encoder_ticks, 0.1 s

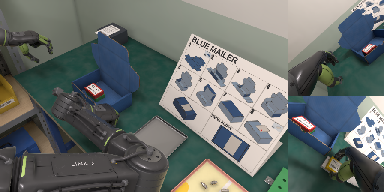R joints 64 35 -91 121 24 -92 97, 432 -97 837, 3 -1 -100, 98 -17 3, 41, tips 15 18 124, 23 75 125, 6 74 125, -10 41 57, -22 41 51. L joints 8 49 0 122 51 -59 6, 488 284 951, 35 -13 -93, -87 32 -37, 46, tips 15 -16 124, 24 -77 125, 6 -77 125, -10 -40 66, -21 -39 59. Torso joints 413. Base. Camera 84 -545 1506, 57 45 -69, 61 -79 0
2773,2445,1013,3422,2327,999,3149,41,15,18,124,23,75,125,6,74,125,-10,41,57,-22,41,51,2139,2604,2053,3435,2630,1371,2118,46,15,-16,124,24,-77,125,6,-77,125,-10,-40,66,-21,-39,59,413,0,0,2048

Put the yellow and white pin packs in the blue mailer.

2785,2421,1004,3409,2334,993,3161,26,16,33,122,23,67,124,6,67,123,-10,43,56,-21,42,51,2141,2605,2054,3436,2632,1369,2119,46,15,-17,125,23,-78,125,6,-77,125,-10,-40,66,-21,-40,59,412,0,0,2048
